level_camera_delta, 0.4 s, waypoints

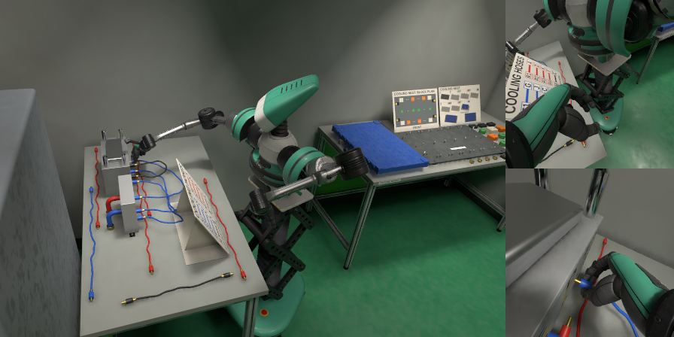R -568 1181 1752, -32 95 -6, -35 -6 93, 13, tips 15 31 125, 24 60 126, 7 60 125, -10 43 56, -22 42 51. L 143 950 1059, 40 92 3, 26 -9 -96, 29, tips 15 -25 124, 24 -69 125, 7 -68 125, -10 -40 66, -21 -39 60. Base. Camera 2093, 4 56 83, 100 -8 0

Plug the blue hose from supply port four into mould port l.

R490500495500506500487t504525491i498488495m499488495r500500500l501499500 L500500500500500500501t500500500i500500500m500499500r500500500l500499499 B500500500
